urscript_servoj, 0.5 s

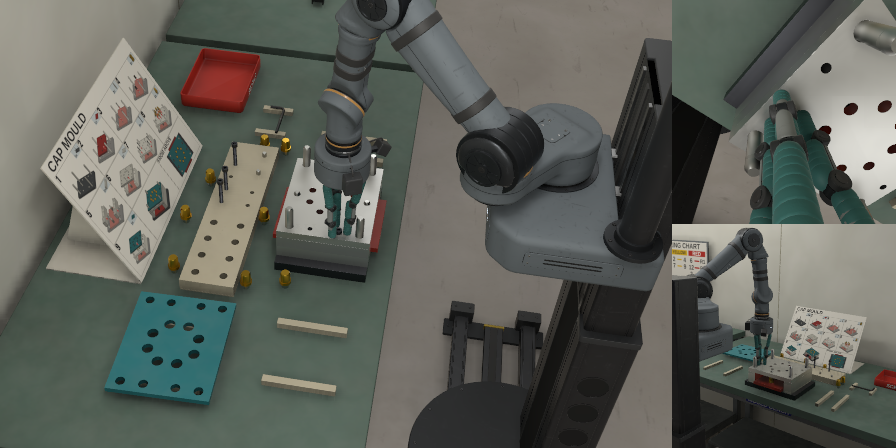R joints -50 76 43 130 -4 8 -112, 416 -10 101, 0 -1 -100, 100 -8 0, 19. Torso joints 878. Base. Camera 275 1214 1304, 9 -71 -70, -99 -16 4
servoj([-0.8644, 1.3286, 0.7424, 2.2727, -0.0746, 0.1425, -1.9507])
rq_move(218)
set_torso([0.878])
set_base([0.000, 0.000, 0.0000])

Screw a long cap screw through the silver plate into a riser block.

servoj([-0.8533, 1.3137, 0.7436, 2.2843, -0.0749, 0.1294, -2.2717])
rq_move(217)
set_base([0.000, 0.000, -0.0001])
